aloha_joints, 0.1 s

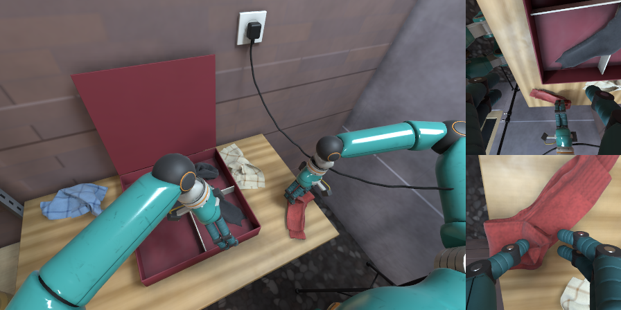R joints 130 74 -96 117 103 -68 -28, 474 -149 776, -1 13 -99, -10 99 13, 35, tips 0 -27 146, 12 25 147, -12 26 147. L joints 127 87 -74 117 125 -78 -131, 440 154 916, -8 -40 -91, 99 -17 -1, 109, tips 0 64 146, 12 -63 147, -12 -63 146. Torso joints 299. Base. Camera 224 278 1447, 56 -34 -75, -43 -90 8
[2.221, 1.524, -1.289, 2.036, 2.187, -1.355, -2.291, 0.87, 0.000, 0.064, 0.146, 0.012, -0.063, 0.147, -0.012, -0.063, 0.146, 2.263, 1.283, -1.680, 2.037, 1.793, -1.189, -0.491, 0.28, 0.000, -0.027, 0.146, 0.012, 0.025, 0.147, -0.012, 0.026, 0.147, 0.299, 0.000, 0.000, 0.000]

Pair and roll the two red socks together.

[2.222, 1.524, -1.289, 2.036, 2.187, -1.355, -2.291, 0.87, 0.000, 0.064, 0.146, 0.012, -0.063, 0.147, -0.012, -0.063, 0.147, 2.250, 1.294, -1.675, 2.039, 1.795, -1.172, -0.503, 0.30, 0.000, -0.028, 0.146, 0.012, 0.027, 0.147, -0.012, 0.027, 0.147, 0.299, 0.000, 0.000, 0.000]
